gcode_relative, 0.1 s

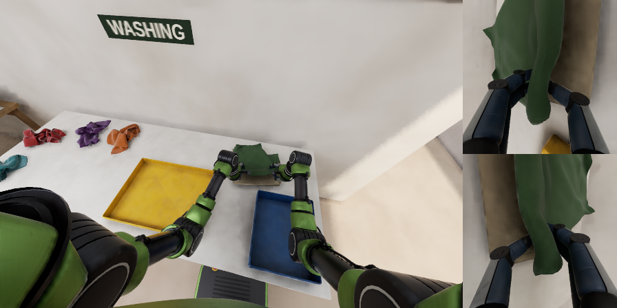R 629 -160 75, 52 40 -75, 77 16 62, 3, tips 0 -8 144, 12 11 148, -12 13 148. L 607 22 75, 60 -27 -75, -78 -2 -62, 2, tips 0 6 144, 12 -13 147, -12 -13 147. Base. Head 8 52. Camera 109 10 870, 61 9 -79, 14 -99 0

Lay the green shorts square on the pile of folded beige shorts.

T1 G91 G1 X-0.6 Y-0.3 Z-0.8 A0.0 B0.0 C0.0 S0.0
T2 G91 G1 X-0.5 Y0.1 Z-0.4 A0.1 B0.2 C-0.1 S0.0
